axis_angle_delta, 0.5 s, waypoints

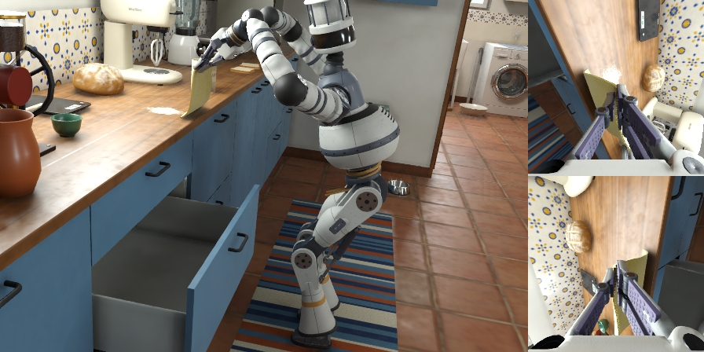R 457 108 1090, 72 0 -69, -69 0 -72, 3. L 457 280 1089, 70 -18 -69, 67 -17 72, 3. Camera -55 1882 1363, 16 -92 -35, -97 -20 9

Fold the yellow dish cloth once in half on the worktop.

right position: 5.9 0.0 0.6; rotation: -0.05 -1.00 -0.03 2.4; gripper: 0.1
left position: 5.9 0.0 0.5; rotation: -0.28 -0.95 0.14 2.4; gripper: 0.0
